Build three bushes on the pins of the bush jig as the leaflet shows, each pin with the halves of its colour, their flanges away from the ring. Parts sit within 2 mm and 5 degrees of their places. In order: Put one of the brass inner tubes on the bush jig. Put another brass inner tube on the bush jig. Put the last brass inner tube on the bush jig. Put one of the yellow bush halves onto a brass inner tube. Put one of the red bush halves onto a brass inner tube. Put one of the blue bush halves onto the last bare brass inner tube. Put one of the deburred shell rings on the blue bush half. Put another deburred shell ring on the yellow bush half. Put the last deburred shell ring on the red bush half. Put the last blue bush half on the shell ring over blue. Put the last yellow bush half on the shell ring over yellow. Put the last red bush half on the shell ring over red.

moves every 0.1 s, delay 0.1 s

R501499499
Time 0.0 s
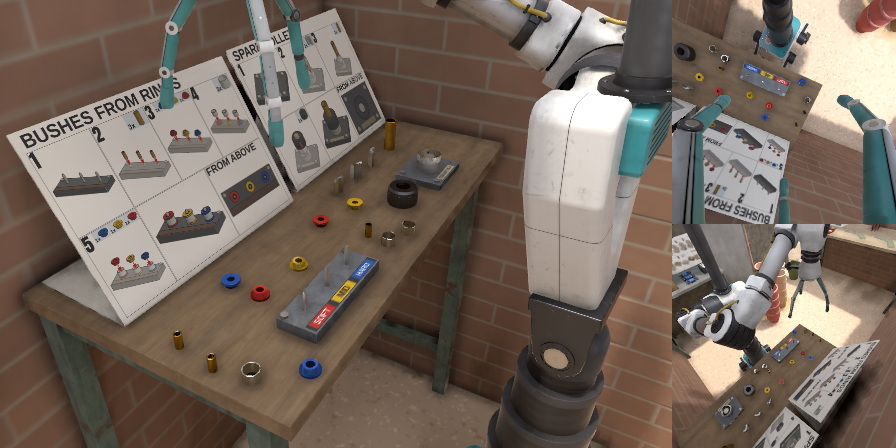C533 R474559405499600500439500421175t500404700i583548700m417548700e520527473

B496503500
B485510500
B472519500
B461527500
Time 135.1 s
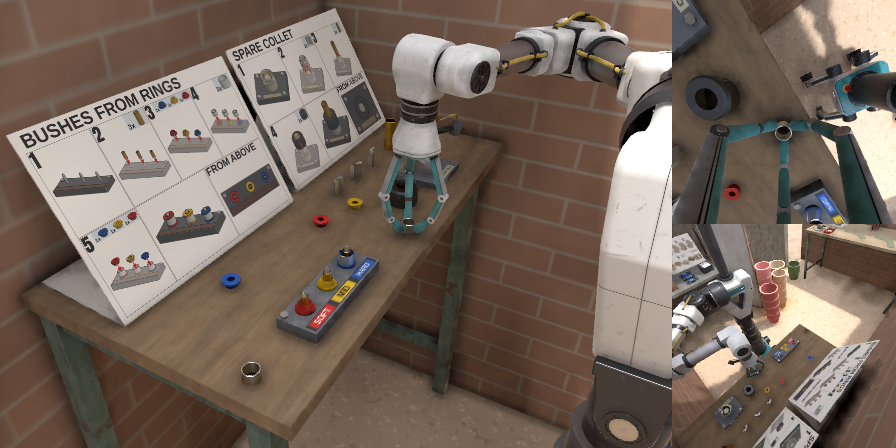C533 R531639466499600500496499400021t500482699i514508700m485509700e610573513

R500478499
R501474499
R500470498
R497468494e495481500
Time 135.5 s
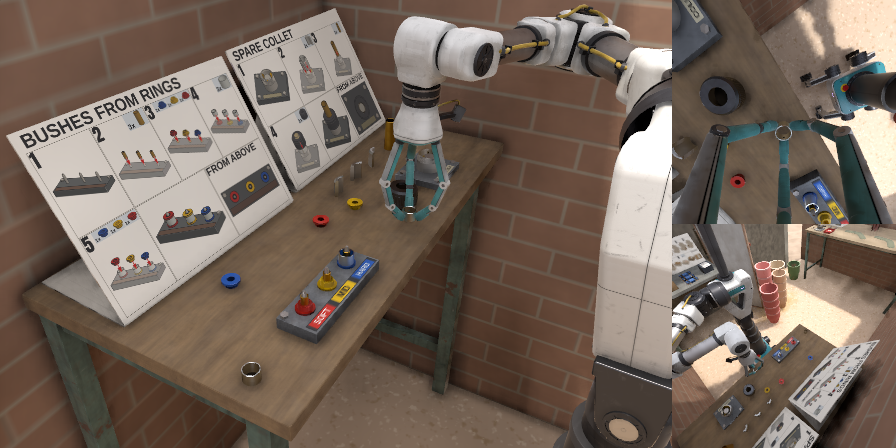C533 R531632466499600500496500400021t500482699i514508700m485509700e610570513

R492468489e487481499
R485476480
R479485473
R474493467
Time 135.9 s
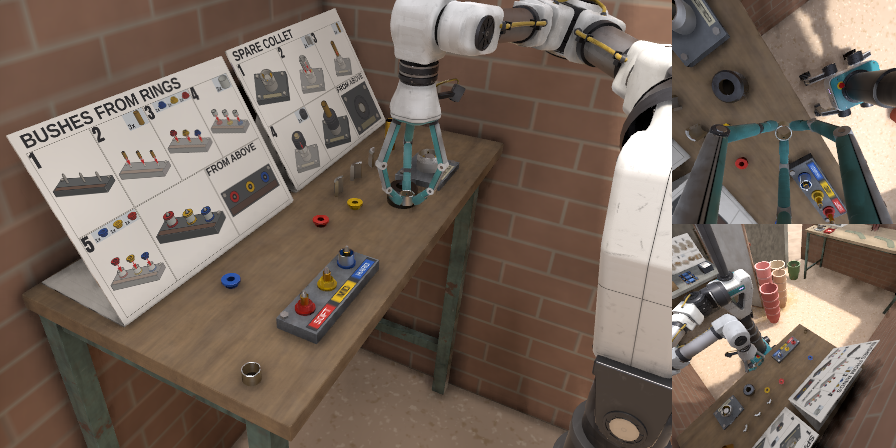C533 R528622462499600500496500400021t500482699i514508700m485509700e606564513

R471497464
R471499462
R471500462
R472501463
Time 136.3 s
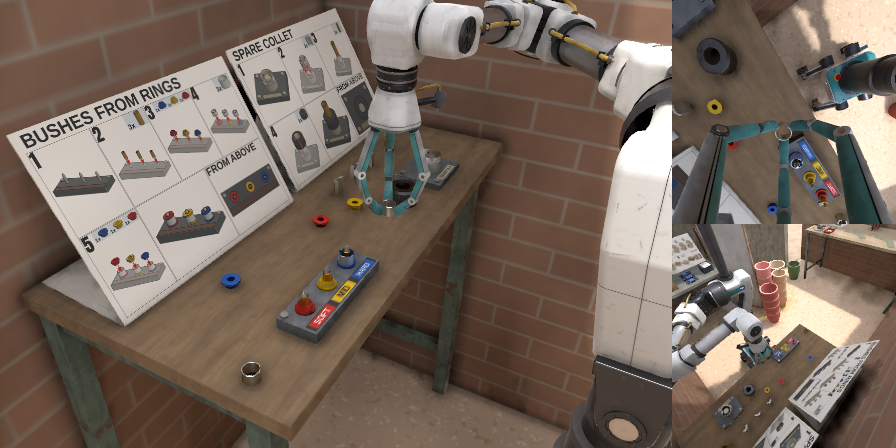C533 R519622451499600500496500400021t500482699i514508700m485509700e590563510

R472501464
R473501464500501500500
R474501465e462498482
R475501466e465497482
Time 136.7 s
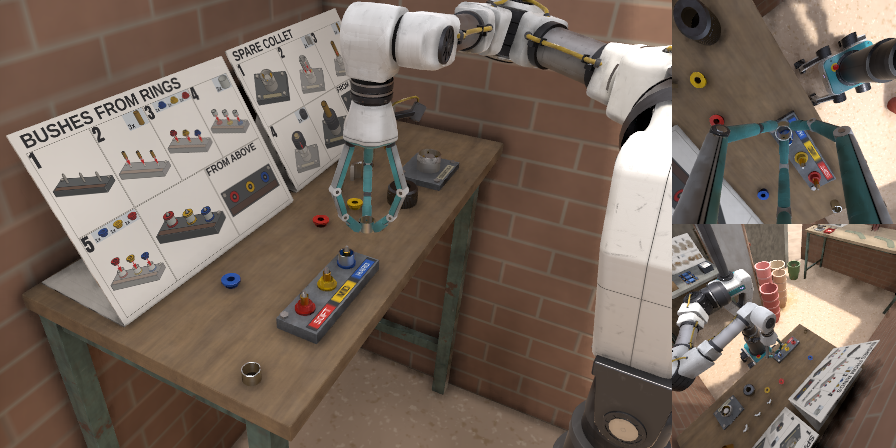C533 R510622439500600500495500400021t500482699i514508700m485509700e575564505

R477500468
R478500470
R479500473
R482501475500500501500
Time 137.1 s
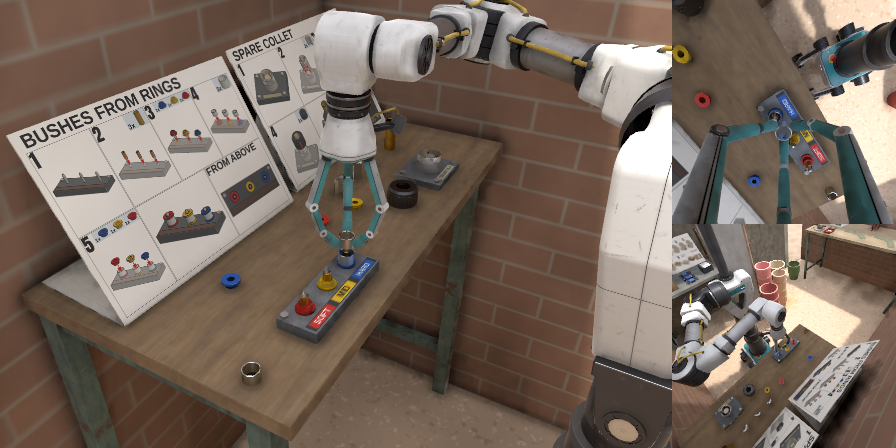C533 R502623429500600500495500400021t500482699i514508700m485509700e562562499

R485503478
R488505483
R490507488
R493506492
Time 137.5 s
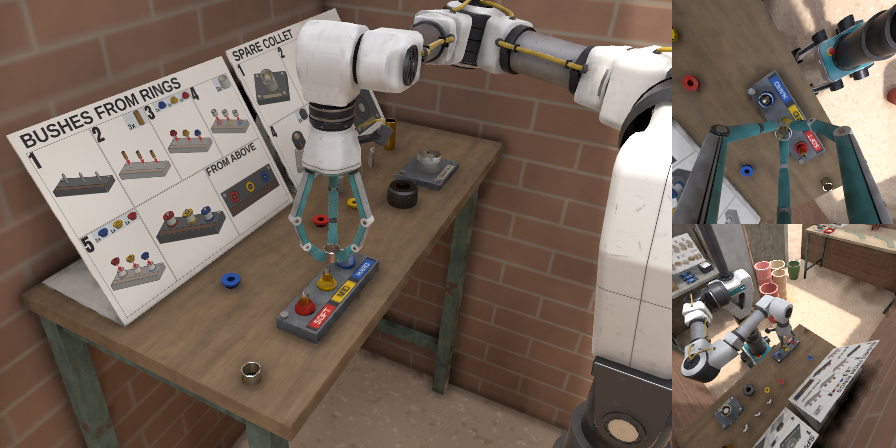C533 R496624423499600500495500400021t500482699i514508700m485509700e555563494

R496504494
hold
hold
hold
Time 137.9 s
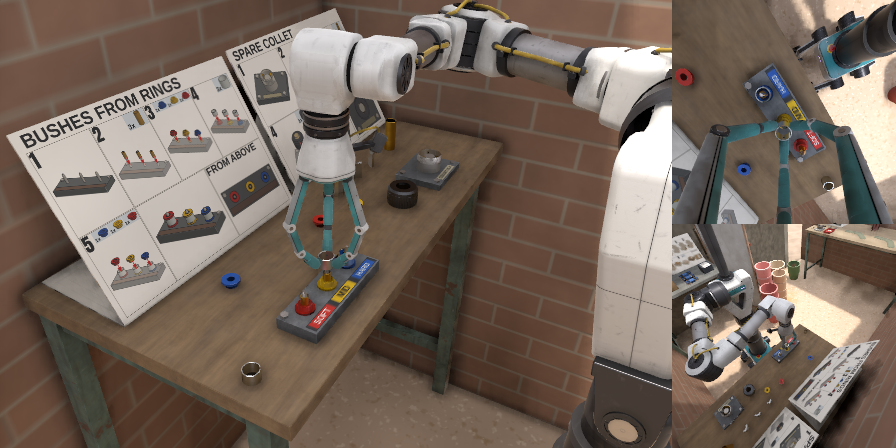C533 R495626421499600500495500400021t500482699i514508700m485509700e553564492

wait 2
R500500498
R500501498
R501502498
R501503499
R501505499
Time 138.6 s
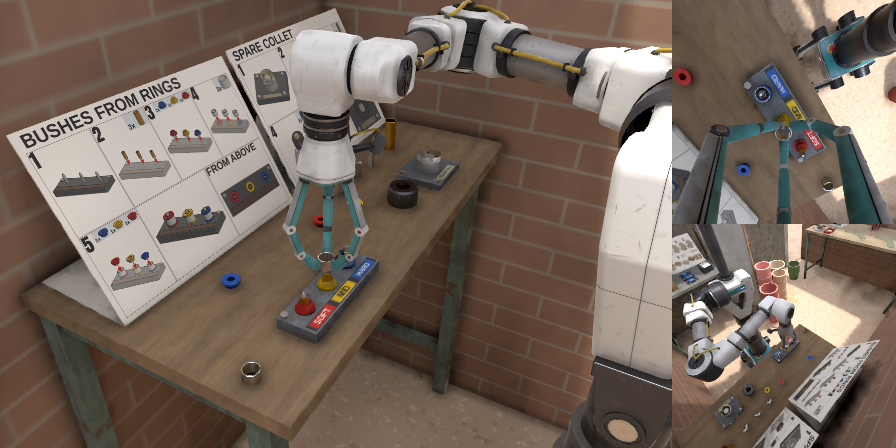C533 R495626421499600500495500400021t500482699i514508700m485509700e553564492

R500506499
R500506498
R500506498
R501506498
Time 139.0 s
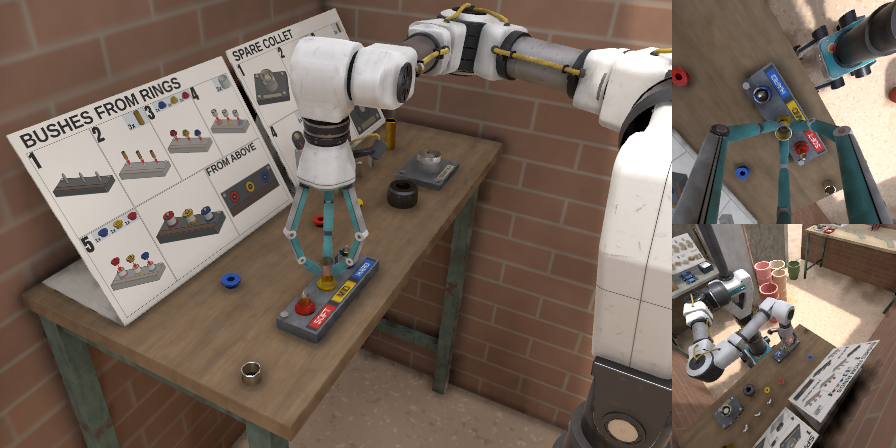C533 R495628421499600500495500400021t500482699i514508700m485509700e553566492

R501506499
R500505499
R500504499
R500503498
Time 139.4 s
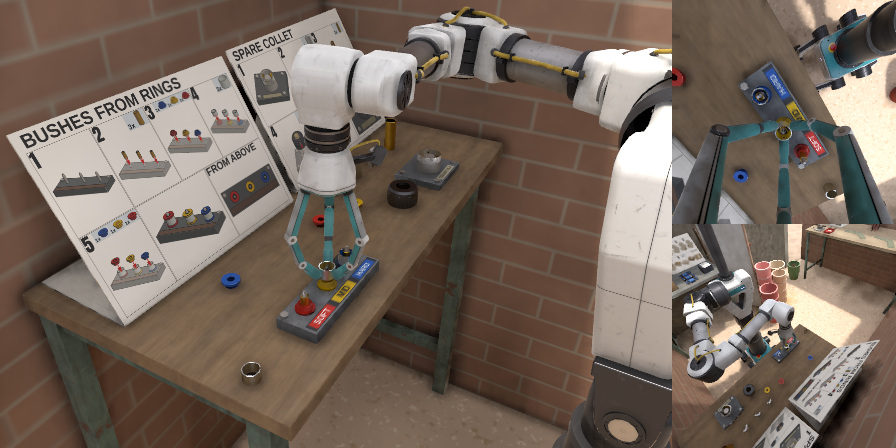C533 R495631421499600500495500400021t500482699i514508700m485509700e553567492

R500502498
R500502498
R500501499
hold
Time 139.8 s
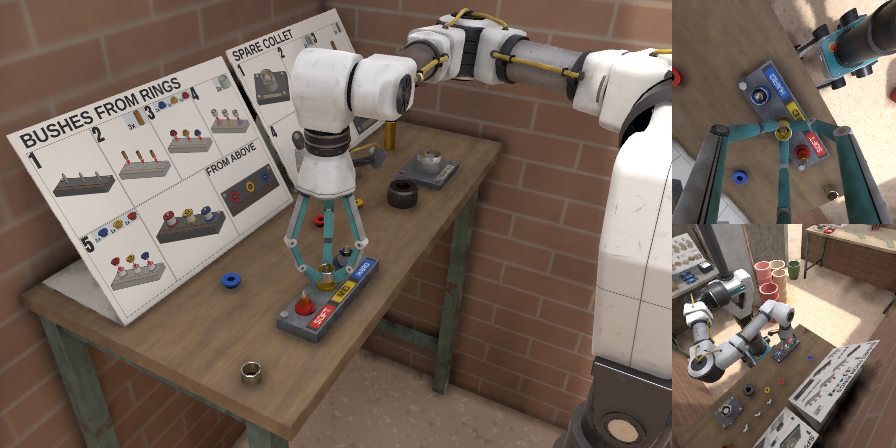C533 R495632421499600500495500400021t500482699i514508700m485509700e553568492

R501500499
hold
R501501498
hold
hold
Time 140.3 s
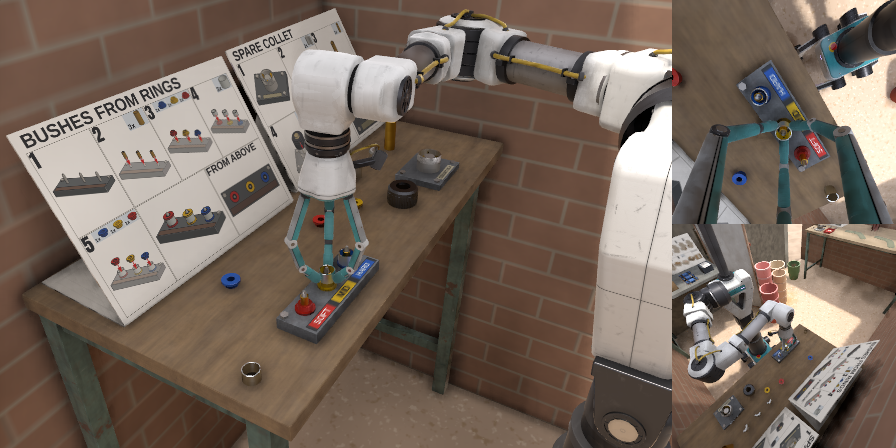C533 R495632421499600500495500400021t500482699i514508700m485509700e553568492

R500501499
hold
R500502498
R499502498
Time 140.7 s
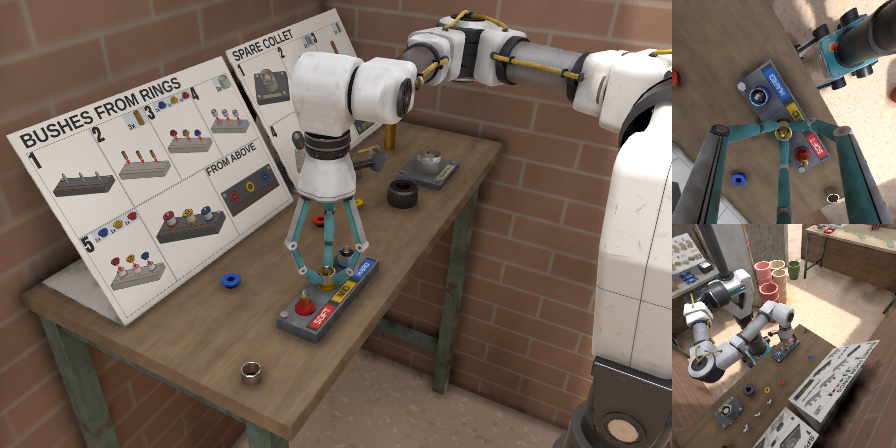C533 R495633421499600500495500400021t500482699i514508700m485509700e553568492

R500502498
R500502499
R500502499
hold
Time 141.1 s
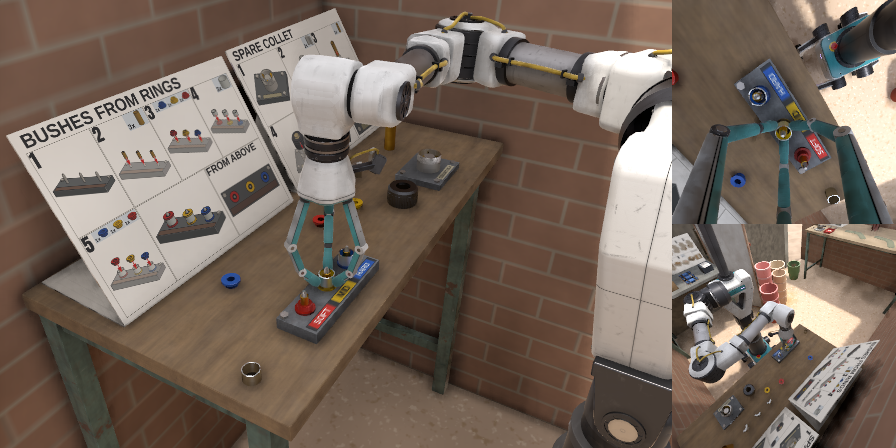C533 R495634421499600500495500400021t500482699i514508700m485509700e553569492

R500501499
hold
R501501499
hold
R500501499
R500501499
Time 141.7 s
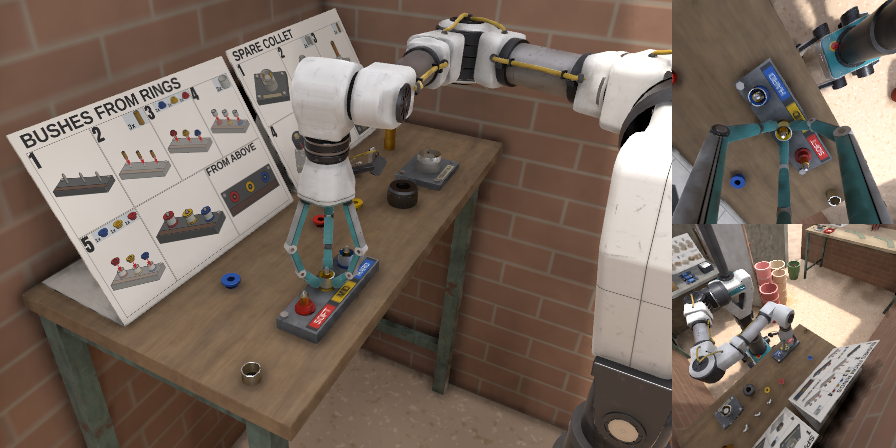C533 R495634421499600500495500400021t500483699i514509700m485509700e553569492

hold
hold
hold
R500499499
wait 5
Rt500499500i499499500m504498499
Rt500499500i500499500m501499500
Ri501500500m499500500
Rt500499500i501501500m499501500
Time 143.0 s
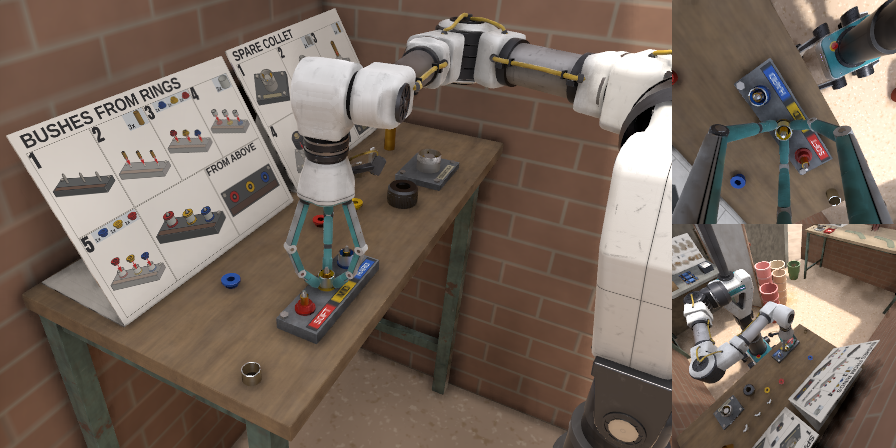C533 R495634421499600500495500400023t500481700i515508700m485509700e553569492

Rt500498500i501502500m498501500
Rt500498500i502502500m498502500
Rt500494500i506503500m493504500
Ri506503500
hold
Rm499500499
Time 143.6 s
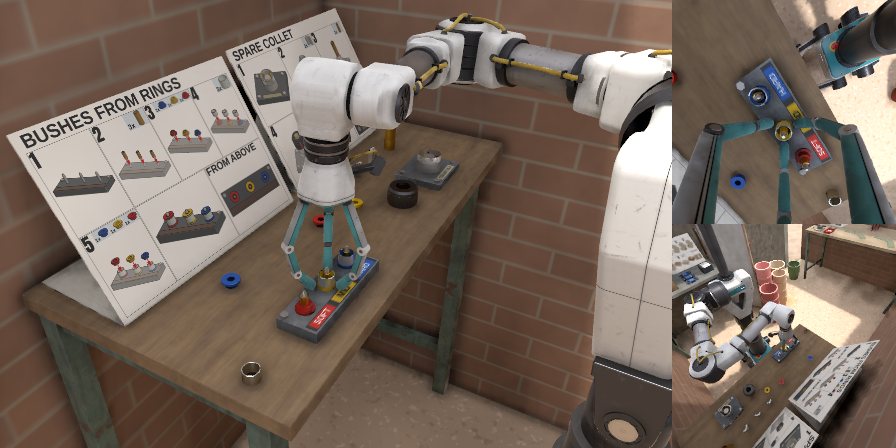C533 R495634421499600500495500400038t500475700i522513700m478513700e553569492

hold
R501497498
R501494498
R501489499
R500485498
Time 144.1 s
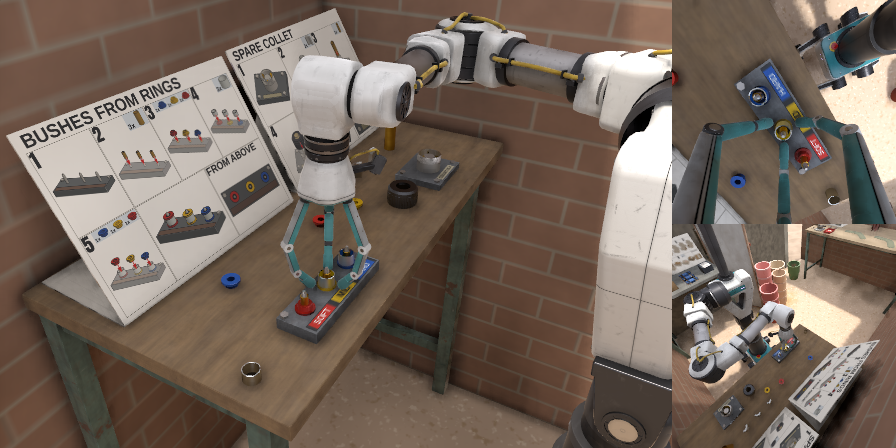C533 R495634421499600500495500400039t500474700i522513700m478513699e553569492

R499480497
R496479492
R493479485
R488484478
